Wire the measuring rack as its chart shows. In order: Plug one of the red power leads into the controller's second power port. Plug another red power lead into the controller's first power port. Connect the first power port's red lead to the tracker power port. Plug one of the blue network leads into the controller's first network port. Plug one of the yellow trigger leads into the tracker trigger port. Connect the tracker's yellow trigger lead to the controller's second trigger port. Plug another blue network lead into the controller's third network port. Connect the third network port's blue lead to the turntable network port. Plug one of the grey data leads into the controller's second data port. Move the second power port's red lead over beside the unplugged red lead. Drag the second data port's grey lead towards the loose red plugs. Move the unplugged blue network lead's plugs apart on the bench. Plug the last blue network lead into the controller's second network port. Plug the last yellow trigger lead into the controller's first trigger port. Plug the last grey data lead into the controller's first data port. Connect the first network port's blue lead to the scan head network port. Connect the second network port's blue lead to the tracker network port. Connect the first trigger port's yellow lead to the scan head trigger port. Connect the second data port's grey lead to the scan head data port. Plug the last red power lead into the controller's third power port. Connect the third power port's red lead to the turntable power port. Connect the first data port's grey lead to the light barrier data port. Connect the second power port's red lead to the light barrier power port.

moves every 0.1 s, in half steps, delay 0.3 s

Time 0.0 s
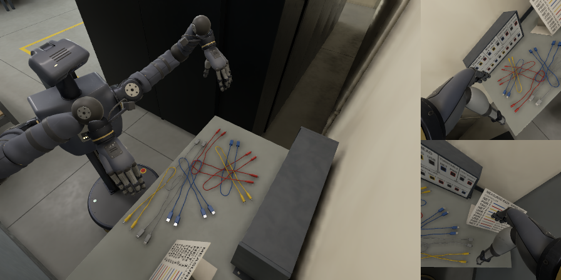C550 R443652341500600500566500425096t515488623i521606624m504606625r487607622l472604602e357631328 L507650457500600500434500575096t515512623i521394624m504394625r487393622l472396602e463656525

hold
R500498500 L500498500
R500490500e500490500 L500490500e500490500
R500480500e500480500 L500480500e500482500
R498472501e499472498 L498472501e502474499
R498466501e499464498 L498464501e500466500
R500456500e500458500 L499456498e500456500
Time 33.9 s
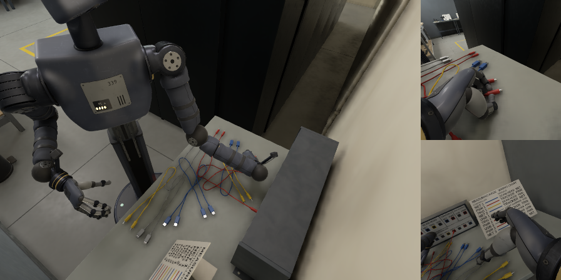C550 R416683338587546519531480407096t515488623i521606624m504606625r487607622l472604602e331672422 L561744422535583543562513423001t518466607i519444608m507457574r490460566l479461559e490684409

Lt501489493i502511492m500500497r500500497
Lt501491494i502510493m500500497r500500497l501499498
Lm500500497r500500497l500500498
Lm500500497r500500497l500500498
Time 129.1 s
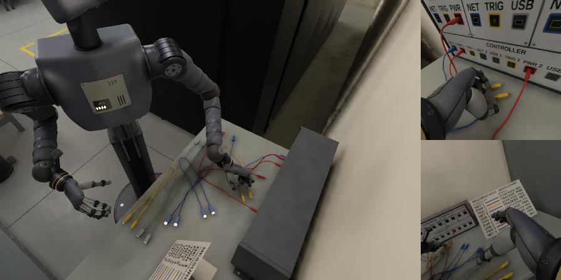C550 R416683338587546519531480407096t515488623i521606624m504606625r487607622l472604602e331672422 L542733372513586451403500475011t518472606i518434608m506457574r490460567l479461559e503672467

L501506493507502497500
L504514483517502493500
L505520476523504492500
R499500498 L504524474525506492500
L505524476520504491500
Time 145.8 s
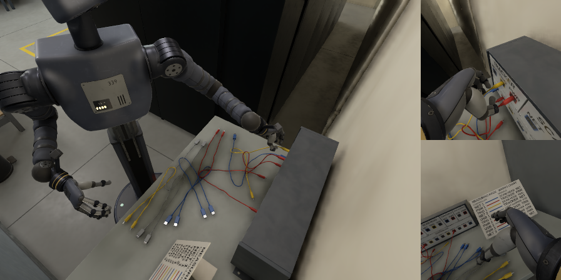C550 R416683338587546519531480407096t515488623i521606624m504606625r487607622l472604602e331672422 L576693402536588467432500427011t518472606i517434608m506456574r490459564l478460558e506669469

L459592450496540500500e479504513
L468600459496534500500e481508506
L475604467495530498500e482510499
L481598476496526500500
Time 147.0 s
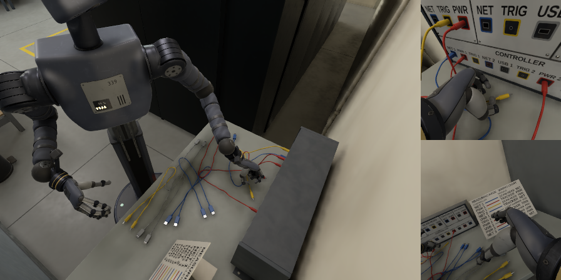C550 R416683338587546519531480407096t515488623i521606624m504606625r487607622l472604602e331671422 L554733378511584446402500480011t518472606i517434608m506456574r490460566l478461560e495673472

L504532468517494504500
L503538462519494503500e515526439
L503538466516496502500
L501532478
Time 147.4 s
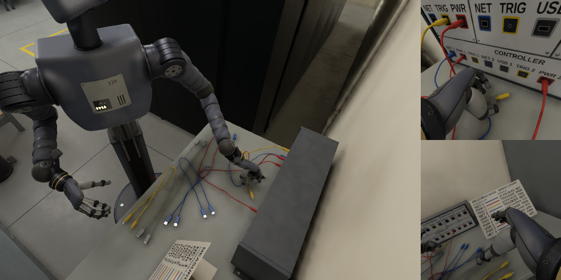C550 R416683338587546519531480407096t515488623i521606624m504606625r487607622l472604602e331671422 L553735377510585448402500480011t518472606i517434608m506456574r490460566l478461560e496674470

L500524489503500501500
L498512496
hold
hold
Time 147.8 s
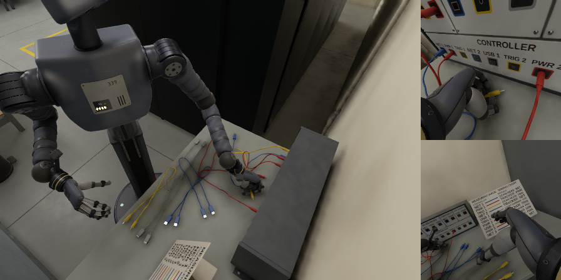C550 R416683338587546519531480407096t515488623i521606624m504606625r487607622l472604602e331672422 L554743370510590458403501477011t518472606i517434608m506456574r490460566l478461560e498679459

Lt500496500i501504500
Lt500495500i501505500
hold
Li500505500
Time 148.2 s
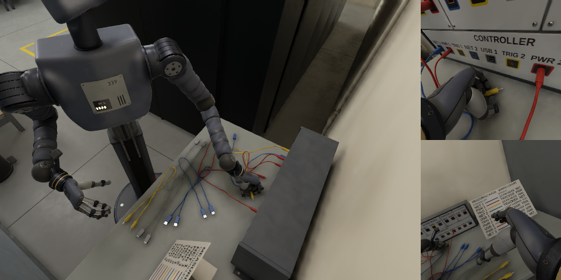C550 R416683338587546519531480407096t515488623i521606624m504606625r487607622l472604602e331672422 L554744370510590458403501478011t518472606i517434608m506456574r490460566l478461560e497680458

Li500505500
Lt500499500i500505500
Lt500498500i501505500
Lt500501500i500501500
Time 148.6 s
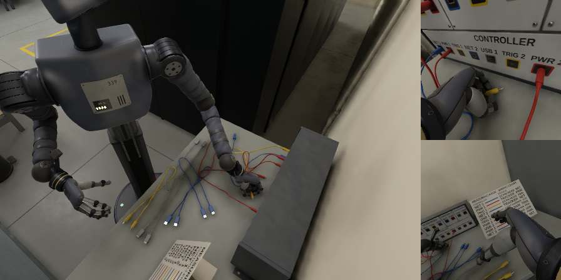C550 R416683338587546519531480407096t515488623i521606624m504606625r487607622l472604602e331672422 L554744370510590458403501478003t518467606i518440608m506456574r490460566l478461560e497680458

Lt501492496i502508495m500500499r500500499l500499499
Lt502482489i503516488m500500497r500500497l501500497
Lt503477485i504520484l501499497
Li504520484m500500497r500500497
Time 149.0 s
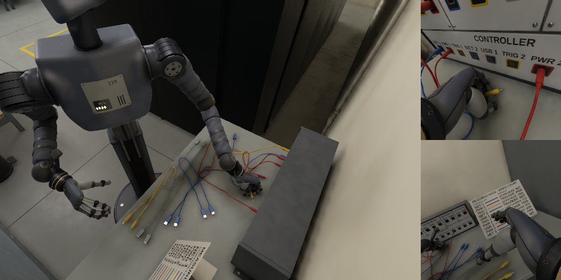C550 R416683338587546519531480407096t515488623i521606624m504606625r487607622l472604602e331672422 L554744370510590458403501478002t518467606i519443608m506456574r490460566l478461560e497680458

Lt502480488i503519487m500500497r500500497l501499497
Lt501484491i503516490m500500497
Lt501489494i502512493m500500497r500500497l500500498
L500496500t501490494m500500497r500499497l500500498
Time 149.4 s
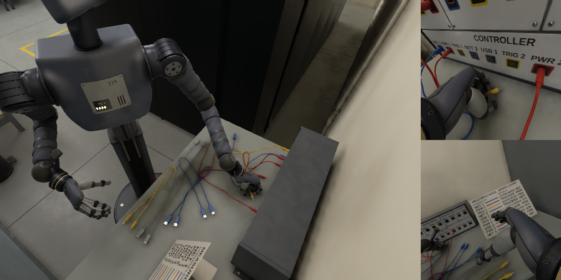C550 R416683338587546519531480407096t515488623i521606624m504606625r487607622l472604602e331672422 L554744370510590458403501478000t518465606i519444608m506456571r490460563l479460557e497680458

L500472500500498500500m500500497l500500498
L500446500498494501500
L488430498496482500500t501489494m500500497r500499498l500499498e493500503
L477430497493466499500t501488493i500513492m500499498e475516487
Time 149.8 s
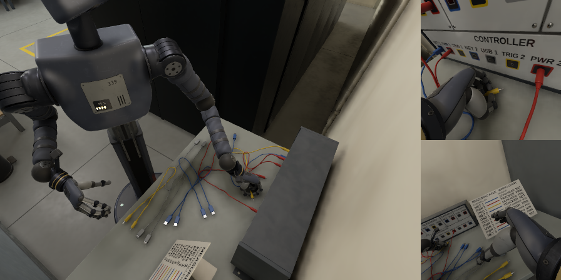C550 R416683338587546519531480407096t515488623i521606624m504606625r487607622l472604602e331672422 L554743370510590458403501477000t518465606i521444608m506456567r490459559l479460553e497680458

R500500500 L467458494493456499500t502485492i501515490m500499498
L461490490496450500500t502483490i502517488r499499499l500499499
L467506488497448499500t503481488i503519486
L477508488499448498500t503479486i505520484r500498499e456528421
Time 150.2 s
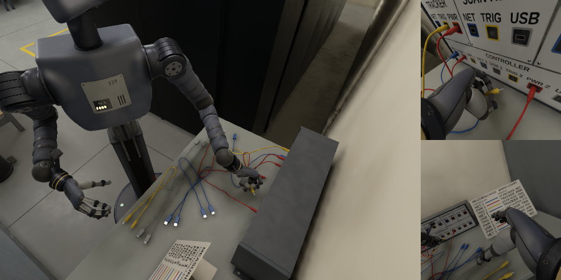C550 R416683338587546519531480407096t515488623i521606624m504606625r487607622l472604602e331671422 L551729370518588457408500460000t518465606i521444608m506456563r490458557l478459551e495680458

L484508487499450498500t503477485i505522483e468520420
L490506487498452496500t503477484r500499500e488510427
L506506482500466496500t502478486i505520484e514500442
L522506480501482497500t502482489i504517487m500499499r499500499e524496455
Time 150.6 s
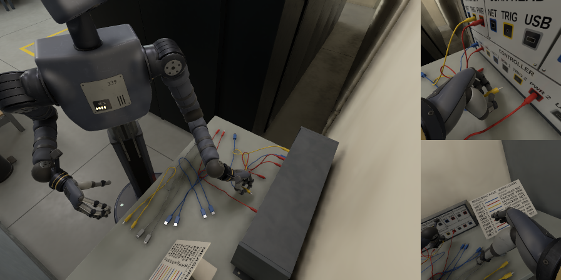C550 R416683338587546519531480407096t515488623i521606624m504606625r487607622l472604602e331672422 L546730368534587465430499429000t518465606i519444608m506455563r490457556l478458551e484688444

L522504486500492500500t501487493i503514491m500499498r500499498l500499499
L512502493t501490494i503511493r500499499
Lm501500500
Lm500500501r500501501l500501501
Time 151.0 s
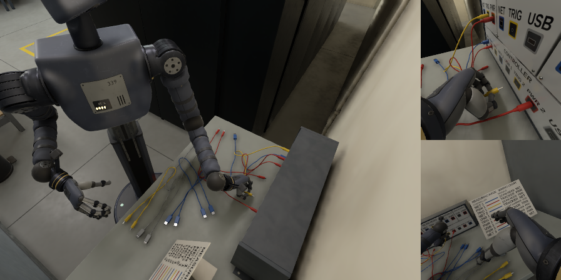C550 R416683338587546519531480407096t515488623i521606624m504606625r487607622l472604602e331672422 L548731365542586473446501416000t518464606i519444608m506455563r490457556l478458551e485689431

hold
hold
hold
hold
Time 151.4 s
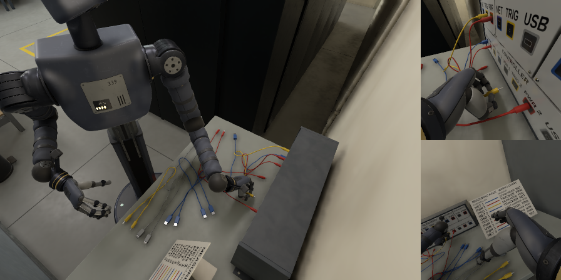C550 R416683338587546519531480407096t515488623i521606624m504606625r487607622l472604602e331672422 L549731364543586473447500415000t518465606i519444608m506454562r490457555l477458550e486688430

hold
hold
hold
hold
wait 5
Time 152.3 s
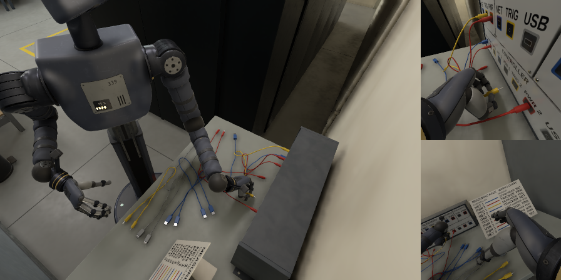C550 R416683338587546519531480407096t515488623i521606624m504606625r487607622l472604602e331672422 L549731364543587473447500415000t518465606i519444608m506454562r490457556l477458551e486688430

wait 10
L516504491
L532508484
L534508483501500502500
L524504485
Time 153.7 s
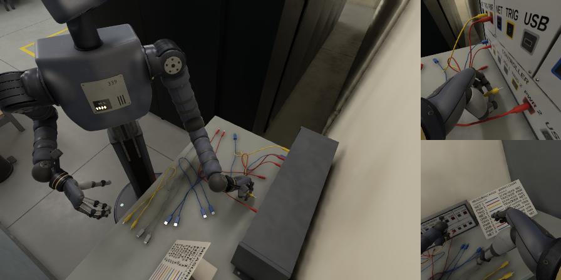C550 R416683338587546519531480407096t515488623i521606624m504606625r487607622l472604602e331672422 L549731364543587473447500415001t518465606i519444608m506454562r490457556l477458551e486688430

L515500489
L508498494
L505494496
L502492495
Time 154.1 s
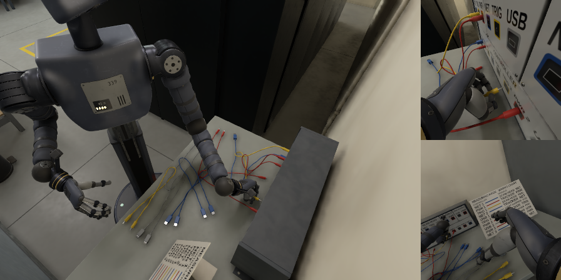C550 R416683338587546519531480407096t515488623i521606624m504606625r487607622l472604602e331672422 L555733361542587474447500415001t518465606i519444608m506454562r490457556l477458551e489687425

L504496494
L508500494t501488494i503512492l501500500
Lt501486493i503514490
Lt502483491i504517488
